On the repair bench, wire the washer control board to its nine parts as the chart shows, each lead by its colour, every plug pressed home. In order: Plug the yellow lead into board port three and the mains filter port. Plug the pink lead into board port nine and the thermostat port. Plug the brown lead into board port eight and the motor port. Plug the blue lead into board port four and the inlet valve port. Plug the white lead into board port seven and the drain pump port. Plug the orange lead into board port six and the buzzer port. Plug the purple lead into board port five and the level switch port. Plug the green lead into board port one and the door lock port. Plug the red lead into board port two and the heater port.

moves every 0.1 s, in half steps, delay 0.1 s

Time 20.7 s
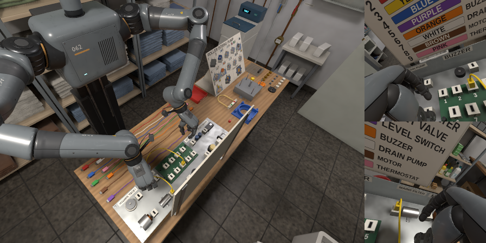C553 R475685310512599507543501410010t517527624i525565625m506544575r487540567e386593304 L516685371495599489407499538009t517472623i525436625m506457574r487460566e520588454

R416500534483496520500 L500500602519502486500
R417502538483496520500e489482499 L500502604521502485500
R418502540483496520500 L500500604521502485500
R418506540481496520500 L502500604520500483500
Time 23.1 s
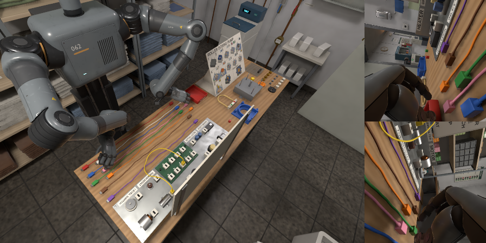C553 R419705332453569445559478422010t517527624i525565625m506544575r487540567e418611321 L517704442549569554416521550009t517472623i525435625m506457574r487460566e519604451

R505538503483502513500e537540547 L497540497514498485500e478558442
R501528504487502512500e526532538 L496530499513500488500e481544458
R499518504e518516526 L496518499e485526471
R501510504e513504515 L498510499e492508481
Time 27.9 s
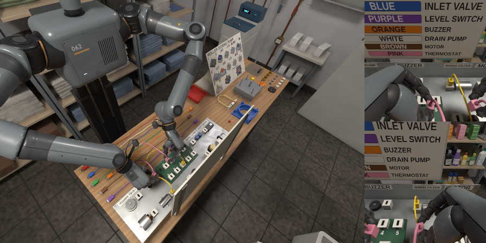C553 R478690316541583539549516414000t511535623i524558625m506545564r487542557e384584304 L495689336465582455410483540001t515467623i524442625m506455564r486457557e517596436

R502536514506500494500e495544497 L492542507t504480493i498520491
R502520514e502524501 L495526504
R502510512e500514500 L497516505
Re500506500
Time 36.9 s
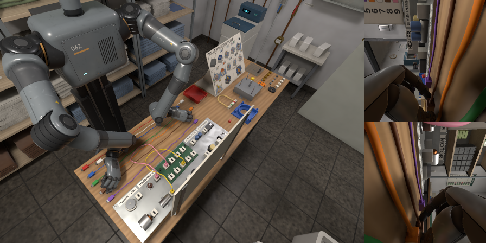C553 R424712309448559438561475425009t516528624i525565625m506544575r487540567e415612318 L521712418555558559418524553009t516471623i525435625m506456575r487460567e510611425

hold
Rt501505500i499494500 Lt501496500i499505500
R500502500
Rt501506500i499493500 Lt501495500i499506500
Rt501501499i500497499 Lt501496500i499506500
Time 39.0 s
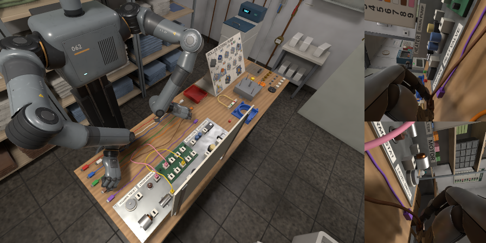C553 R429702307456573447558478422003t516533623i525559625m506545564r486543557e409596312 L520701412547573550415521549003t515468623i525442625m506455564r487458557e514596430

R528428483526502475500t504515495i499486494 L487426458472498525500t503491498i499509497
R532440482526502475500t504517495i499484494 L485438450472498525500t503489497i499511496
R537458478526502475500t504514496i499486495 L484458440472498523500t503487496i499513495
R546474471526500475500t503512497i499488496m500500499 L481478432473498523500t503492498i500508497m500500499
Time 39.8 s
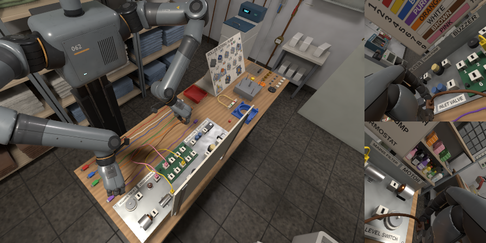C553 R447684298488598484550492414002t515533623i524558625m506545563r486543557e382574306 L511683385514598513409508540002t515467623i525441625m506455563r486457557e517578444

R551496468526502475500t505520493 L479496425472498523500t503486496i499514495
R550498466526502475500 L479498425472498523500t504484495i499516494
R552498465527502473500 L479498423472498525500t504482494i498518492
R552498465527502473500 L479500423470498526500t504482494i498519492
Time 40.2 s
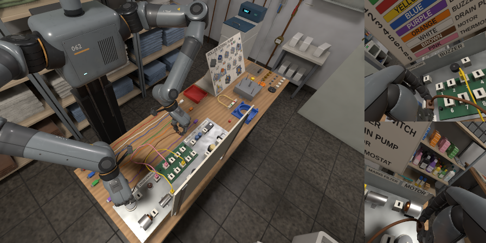C553 R460683292506600503548500412001t514534623i524558625m506545563r486543557e378575305 L506682367496600492408500538002t515467623i525442625m506455563r486457557e518581444

R550498466526500475500 L477502423470498524500
R551500468526500475500 L477504425472500523500t505482494
R549504470528502475500 L481510431472500523500
R543516476526502475500 L484528446473498523500
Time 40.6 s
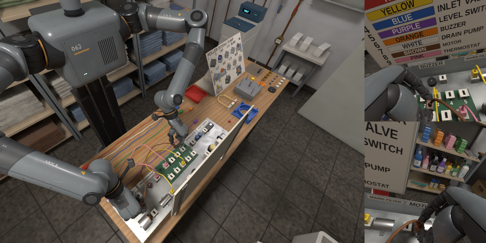C553 R472682285525594523549509413001t514534623i524558625m506545563r486543557e379580304 L501682349479593471408491538001t513467623i524443624m506455563r486457557e518587441

R533534484522502477500 L488552466475498520500
R519548492519502480500 L492560488480498517500t507481494
R506556500516502483500t507520493 L500556506486498510500
R497554505509502489500 L506542519491500505500
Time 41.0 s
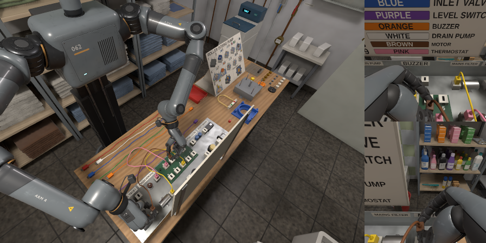C553 R480687282540583538549516415001t514534623i524558625m506545563r486543557e376597303 L498690340466582455409484539001t514467623i524443624m506455563r486457557e518599441

R495544506505500494500 L510522524t506484495i499515493
R497532505t507517495i499483493 L511510522t506486496i499513495
R497522503t506511497i499489496r500500499 L508508514t505493498i499507497
R501512502t505509498i499491497 L504504507t503492498i499509497
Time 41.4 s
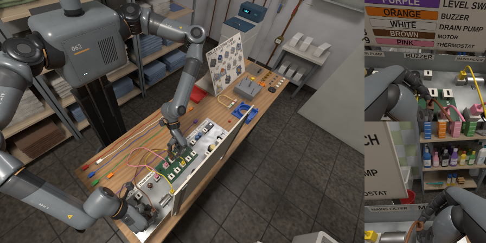C553 R480696282544579542550517415001t515533623i524558625m506545563r486543557e373611305 L499696344464580451410483540002t515467623i524442625m506455563r486457557e518603445

hold
hold
hold
hold
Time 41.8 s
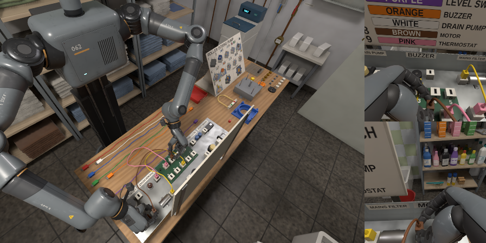C553 R480697282544579542550517415003t517532624i525559625m506545563r486543556e373612305 L500697345464580451410483540003t515468623i525442625m506455563r486457557e518604446

R500506500498494501500 L502510501501498502500
R498514499498486501500 L502520501499498502500
R498516499 L501520502
R498510499 L500512500
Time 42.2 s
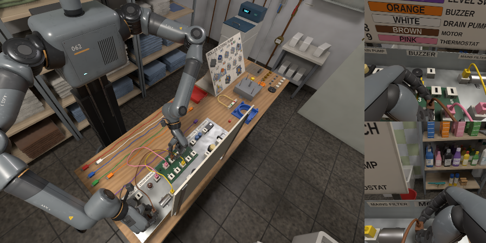C553 R480700282541580544555517418003t517532624i525559625m506545563r486543556e372617307 L500700346463579451410483539003t515468623i525442625m506455563r486457557e518606446

R500506500 L500506500
R501508502 L501506502
R501508502 L501508502
R500508500 L501508502
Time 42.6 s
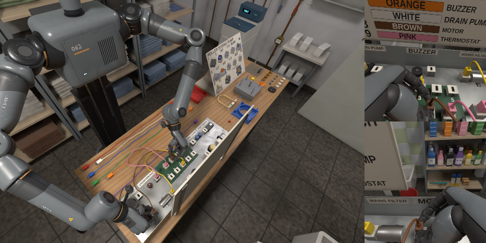C553 R480701282541580544555516418003t517532624i525559625m506545563r486543556e373618307 L500701345463579451410483539003t515468623i524442625m506455563r486457557e518607446

Rt502512496i499489496 Lt503490497i499511496
Rt502514496i499487495 L500506500t503488497i499513496
Rt502516495i499485494 Lt503485496i499515495
Rt502518494i498483493 Lt504483495i499516493
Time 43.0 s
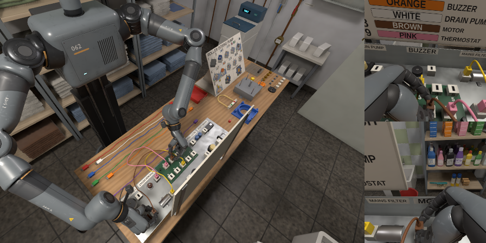C553 R480701282542580544555516418003t517533623i525559625m506545563r486543556e373619307 L500702346463579450410483539002t515468623i524442625m506455563r486457557e517607446

Rt503521492i499480491 Lt504479493i498520491
R500498500 Lt504478493
R498490501
R500488500t505516495i499483493 L500504500502500499500
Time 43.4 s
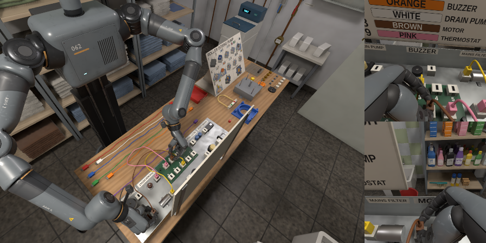C553 R480701282541580544555516418001t515534623i525558625m506545563r486543556e373618307 L500702346463579450410483539002t514467623i524443625m506455563r486457557e517607446

R502490499t505510498i499489496
R502494499t505508498i499491497
hold
hold
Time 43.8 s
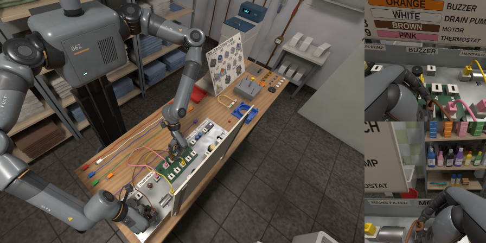C553 R480699282541580544555516418003t516533623i525558625m506545563r486543556e372617307 L500702346464579451410483539001t513467623i524443625m506455563r486457557e517607446

hold
R499504498500502500500
R499506498500506500500
R501508498
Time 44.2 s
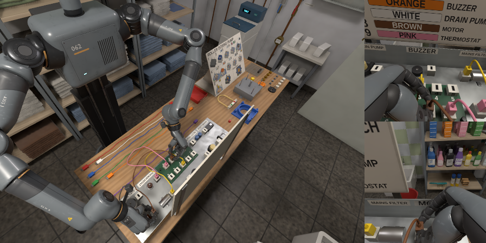C553 R480699282542580544555516418003t516532623i525559625m506545563r486543556e372616307 L500702346464579451410483539001t513467623i524443625m506455563r486457557e517607446

R502508499500502500500
R500510500
R502508499
R502508499
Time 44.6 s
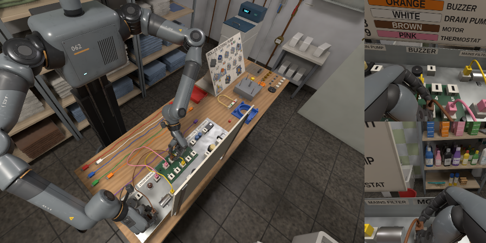C553 R480701282543580543553516417003t516532623i525559625m506545563r486543556e373617307 L500702346464579451410483539001t513467623i524443625m506455563r486457557e517607446

R500508500
R500508500t502512497i499489496
Rt502514496i499487495
Rt502516495i499485494r500500501 L502506499
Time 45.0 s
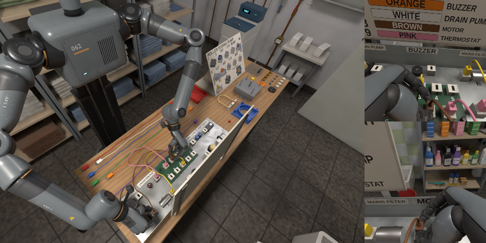C553 R480701281543580542553516417003t517532623i525559625m506545563r486543556e373618307 L500702346464579451410483539001t513467623i524443625m506455563r486457557e517607445

Rt503518494i499483493
Rt503520493i498481492
Ri498480491
Rt505520493
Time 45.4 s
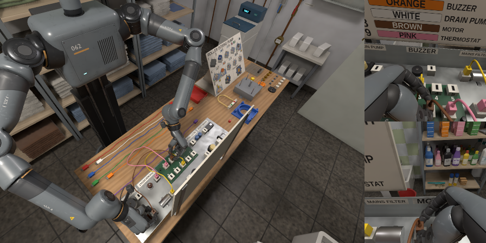C553 R480701282543580542553516417002t515533623i524558625m506545563r486543556e373618307 L500702346464579451410483539001t513467623i524443625m506455563r486457557e517607445

hold
hold
R503512503494506508500t506523491i498478489e522468491 L501508498510498497500t506476491i498523489
R502516508490512514500t506526490i498476488e551430482 L501510498517498495500t506473489i498526487
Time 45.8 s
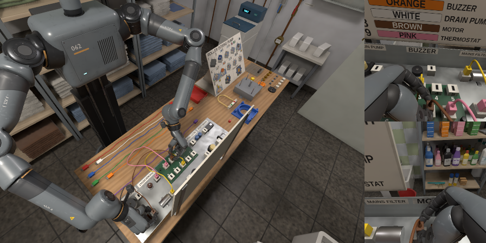C553 R480701282543580542553516416001t515533623i524558625m506545563r486543556e373618307 L500702346464579451410483539001t513467623i524443625m506455563r486457557e517607445

R502518506490510514500e561430488 L501514498517500493500e493486464
R501520502488504516500i498476488e556448498 L504518499514500492500
R501522502488500516500e553462503 L501520498514500490500
R499524498488500514500e545472505 L501524498514500490500
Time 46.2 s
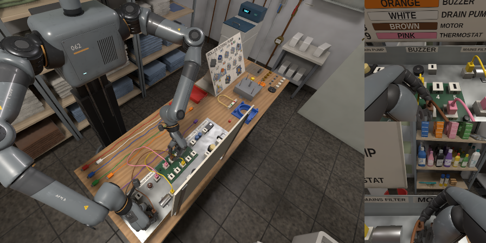C553 R480702282538587532546513412001t514533623i524557624m506545563r486543557e384604305 L500702345468585458408484537001t513467623i524444624m506455563r486457557e517604439

R499524498490500514500t508526489 L502526499514500492500
R499528498491500511500 L504526499512500492500
R499530498494500508500 L502526499
R499530498498500507500t505525490i498475488 L502526501506500498500
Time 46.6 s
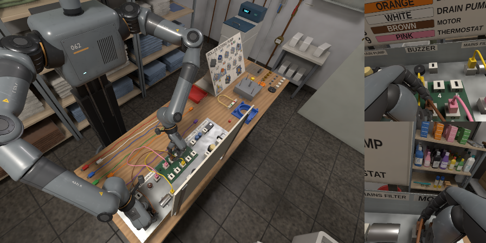C553 R480703282532591525545508411001t515534623i524557624m506545563r486543557e391599305 L500703345474590465407487535001t513467623i524444624m506455563r486457557e515604435

R499522498 L502520501
R498512501 L504512499
R498504499 L502504499
R498498499 L502496501
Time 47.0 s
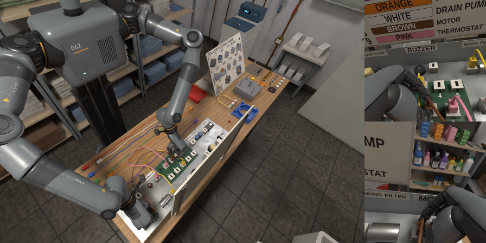C553 R480703282531592524545508411001t514534622i524558624m506545563r486543557e391598305 L500703345475590466407487535001t512467623i524444624m506455563r486457557e515603434

R498496501 L502494501
hold
hold
Rt503513496i499487495 L502498501t507475491i498523489m500500501r500500501
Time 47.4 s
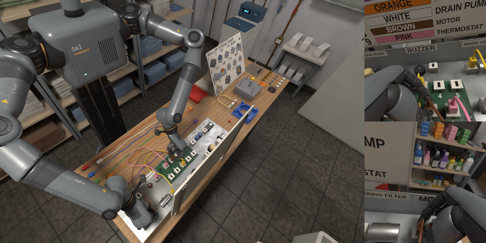C553 R480703282530592524545509411001t514534623i524557625m506545563r486543557e391597305 L500703345475591467407487535001t512467623i524444625m506455563r486457557e516602435

Rt501500500i500499500 L502500501t506487496i499510495m500501505r500502504
R498496499t500499500i500501500 Lt505501500i500495500m500503508r500503507
R498494501t500498500i500501500 L502496501t505506500i501490500m500500507r500501506
R500488500t500498500i500501500 L502490501t504507500i501490500m500500506r500500506
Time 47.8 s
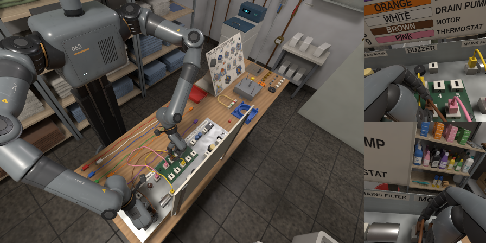C553 R480702282530592524545509411004t514532623i525560625m506545563r486543557e391597305 L500703345475591467407487535002t513468623i524442624m506457568r487459561e515603435

R499478498498500501500t501500500i500498499 L501478502502500499500t503503501i501494501m500499505r500500504
R497458497497500503500t501496500i501504499m500500502r500499502 L501456504505502496500t501501501i501495501
R493440498494498508500t501498500i500503499m500499505r500498504 L505438509508502491500t500499500i500499500
R480438504489498512500t502498500i501504500m500498507r500499505 L504438526512502490500t499499500i500502500
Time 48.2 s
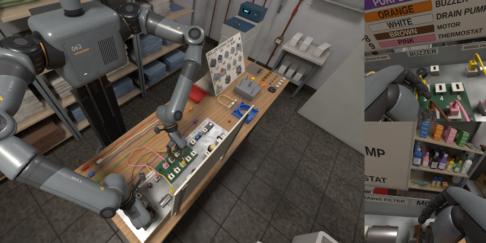C553 R479695281528593522545508411007t514529623i525562624m506545564r487542558e388591304 L501695346477592469407488535012t518473624i525432625m506456575r487460567e517596436

R462448514486498515500t502499501m500499507r500499506 L503446545517502487500
R445468531484498517500m500500506r500499505 L503466570520502483500
R429486549482498518500m500501504r500499504 L502488589520502483500
R418494554482498518500m500501503 L501496598520502483500e504470532
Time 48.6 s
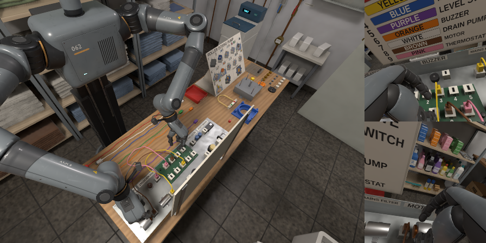C553 R469686286517598512545503411009t516528624i525564624m506543573r487540565e380581304 L502686358487597481407494535010t517472624i525435625m506456575r487460567e518586442

R413496556482498518500 L500498602522502483500e504468532
R410500555483498520500m500500501r500500501 L497498606522504483500e501476531
R412500554483498520500 L494498604522504483500e501482529
R412504554483498520500 L496500602522502483500e502486527
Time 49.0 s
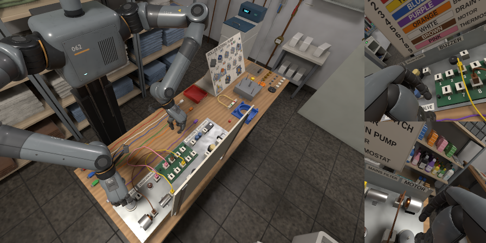C553 R453685295506600500547497412010t516528624i525564624m506544575r487540566e373578305 L502685378498600494407500537010t517472624i525435625m506456575r487460567e518582448

R414504555481498520500 L496502602522502483500e501490523
R414508555480498523500 L497506601523502480500e500498513
R414512553480498523500 L497512601525502480500e501504504
R414514555478498523500 L497516601527504477500
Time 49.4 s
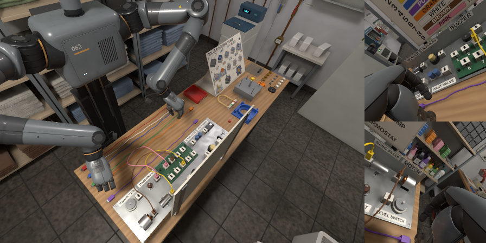C553 R431686308490598483549491414010t516528624i525564624m506544575r487540567e369577305 L502685404513598513408507539010t517472624i525435625m506456575r487460567e519579454

R415518557477496526500 L497520601528504477500
R419524556475496527500 L501522598528502477500
R428530551475498527500 L503526591528502477500
R444540542477498526500e602572506 L503536570527504477500
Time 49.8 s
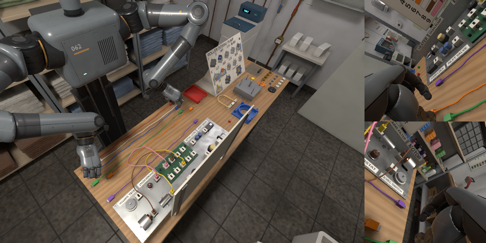C553 R414689318475591468553485417010t516528624i525564624m506544575r487540567e377583304 L502688424528592529411513543010t517472624i525435625m506456575r487460567e519584451

R461546531478498523500e613570520 L499544546525504478500e490568428
R476540518482498518500e587560524 L500538527520502483500e483556432
R486530508490500514500e550544520 L500526513514502490500
R493516504e524518509 L497512505
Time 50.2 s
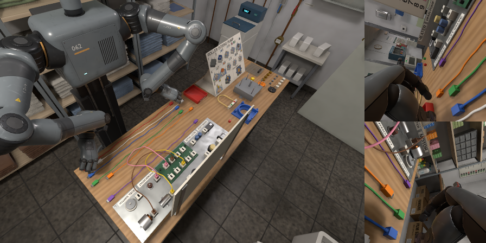C553 R404697324462580453557481420010t516528624i525564624m506544575r487540567e397598307 L503696436542580544414519548010t517472624i525435625m506456575r487460567e518596440

R497504503499500502500e507506504
hold
hold
hold
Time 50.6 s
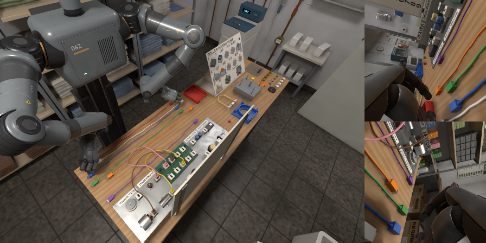C553 R403699325460577451558481421010t516528624i525564624m506544575r487540567e400601308 L502697437544578545415519549010t517472624i525435625m506456575r487460567e517598438

hold
R501520504492500507500e530528516 L498522494508498491500e486532467
R505540509485500513500e559554534 L495544491516496485500e471558440
R507548508482500516500e562562544 L497552490520498483500e461566434
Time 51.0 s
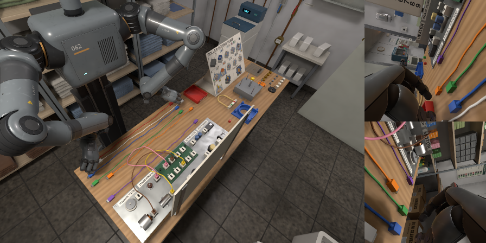C553 R403702325457574448559479422010t516528624i525564624m506544575r487540567e406607312 L502701436546574549415521549010t517472624i525435625m506456575r487460567e514605431

R506546505482502516500e554558546 L500548492520498483500e458560444
R503540503483502513500e540548542 L498538494516498485500e462550457
R501528504486500510500e529536533 L498528499513498488500e468538470
R499518502494500506500e520518523 L496518499e479522479
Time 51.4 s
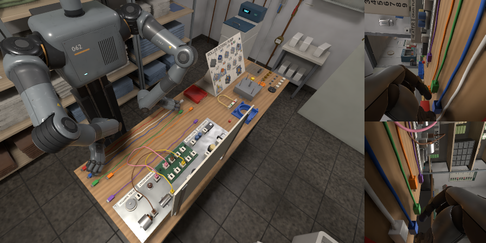C553 R404710326449561440560475424010t516528624i525564624m506544575r487540567e416617321 L502710435554560559417524551010t517472624i525435625m506456575r487460567e506616421

R501510502e514504512 L498510499e487506485
R502504499 L500504500500500500500
Rt501500500 L502502499
Lt502502500
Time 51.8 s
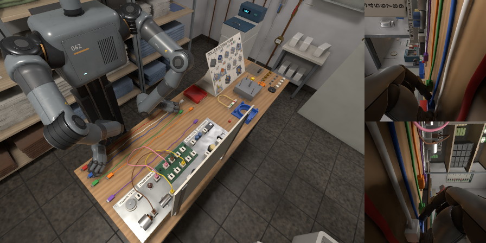C553 R404712326448559439561475425009t516528624i525564624m506544575r487540567e417618323 L502711435554558561417524551009t515471623i525435625m506456575r487460567e504617419

Rt501504500i500499501 Lt502498500i500504500
Rt501506500i500497501 Lt502496500i500506500
Ri500495500 Li500506500
Rt500505500i499493500 L502502499t502495500i500506499
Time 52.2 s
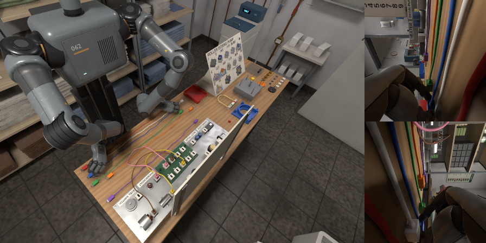C553 R404712326448560439561475424005t516532624i525562625m506544575r487540567e417618323 L502711435554558561417524551005t515470623i525439625m506456575r487460567e504617419

Rt501501499i500497499 Lt502497500i500502499
Rt501506498i499493497m500500499r500500499 Lt502495499i499506498m500500499r500500499
Rt502511496i499489495m500500497r500500497 Lt503490497i499511496m500500497r500500497
Rt501512496 Lt503486496i499515495
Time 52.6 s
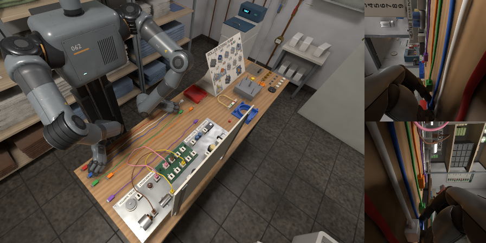C553 R404712326448559439561475424002t516533623i525559625m506544574r487540566e417618323 L502712435554558561417524551003t515468624i524442625m506456574r487460566e504617419

Rm500500497r500500497 Lm500500497r500500497
Rt502511497m500500497r500500497 Lm500500497r500500497
Rm500500497r500500497 Lm500500497r500500497
Rt503510497m500500497r500500497 Lt504486496m500500497r500500497
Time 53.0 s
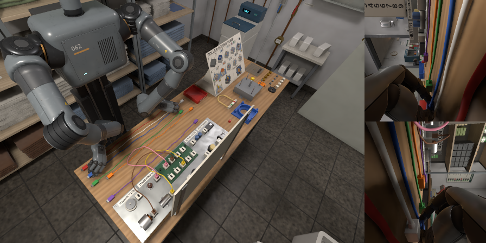C553 R404712326448559439561475424001t515534623i525560625m506544570r487540562e417618323 L502712435554558561417524551002t514468623i524443625m506456570r487460562e504617419

hold
R502498501t504512497i499487496m500500497r500501497 L502498499t504484495i499516493m500500497r500499497
R509486501503500497500t504516495i499484494m500500497e515478502 L503488497495500504500t505479493i499520491m500500497
R520470502508500493500i499483493m500500497e525452501 L505476490490500507500m500500497r500499498
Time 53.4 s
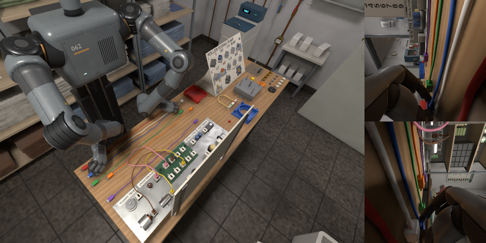C553 R404712326448560439560475424001t515534623i525560625m506544567r487541559e417618323 L502711434554558560417524551001t514468623i524443625m506456567r487459559e504617419

R533446505514500485500t504517494m500501498r500501499 L509454483483500513500i498520491m500500497r500499499
R544424506521502479500m500501498 L513436475479498519500m500499498r500499499
R549412502525502478500t505518494i499482493r500501499 L514426471475498522500r500499499
R549410497525500478500t505520493i498480492r500501499 L514424471473498523500
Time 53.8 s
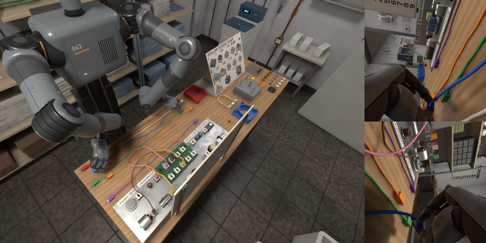C553 R414696327458575450557479420001t515534623i525559625m506545564r487542557e419595318 L505699429545575550414520547001t513467623i524443625m506455564r486458557e511596424

R550410499524502476500 L516426470472498523500
R555416502526502475500e427394474 L519434465472500523500e513392576
R569436500526502475500t506520493e417426475 L523450458473500523500e508412581
R579458497524502476500 L525466451473498523500
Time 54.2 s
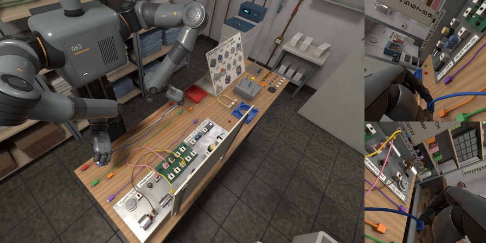C553 R425681328471589464553484417001t515534623i525559625m506545563r486543556e409575314 L508686422531589534411515543001t513467623i524443625m506455563r486457556e515577435

R591480495524500476500 L529480443472498523500
R599494495526500475500 L532490440472500523500
R601498496528502475500 L536494441472500523500e501488565
R599500497527502473500 L534496441472498523500e506508574
